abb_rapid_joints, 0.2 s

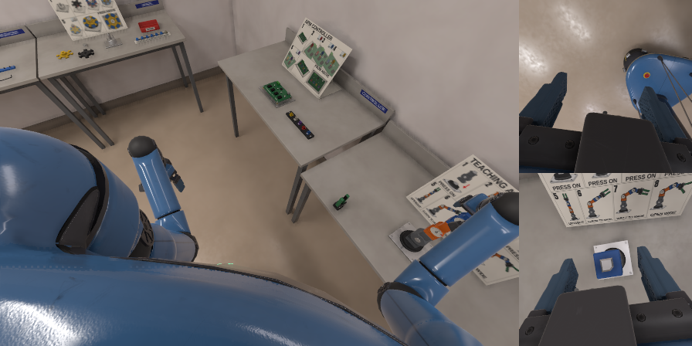R joints 31 17 109 -5 -94 7, 531 -508 1064, 40 -35 -85, -64 -76 1, 78. L joints 46 6 109 0 -115 -46, 345 489 954, 0 0 -100, 0 -100 0, 94. Torso joints 770. Base. Camera 95 24 1681, 49 18 -85, 34 -94 0
T_ROB_R: MoveAbsJ [30.8,17.2,108.7,-5.4,-94.5,7.3], vmax, fine, tool0;
T_ROB_R: g_MoveTo 78.3;
T_ROB_L: MoveAbsJ [45.9,6.4,108.5,0.0,-114.9,-45.9], vmax, fine, tool0;
T_ROB_L: g_MoveTo 94.0;
Set_torso [770.0];
Set_base [0.0,0.0,0.0];

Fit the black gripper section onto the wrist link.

T_ROB_R: MoveAbsJ [30.5,16.1,115.2,-4.0,-99.7,4.7], vmax, fine, tool0;
T_ROB_L: MoveAbsJ [45.9,6.3,108.6,0.0,-114.9,-45.9], vmax, fine, tool0;
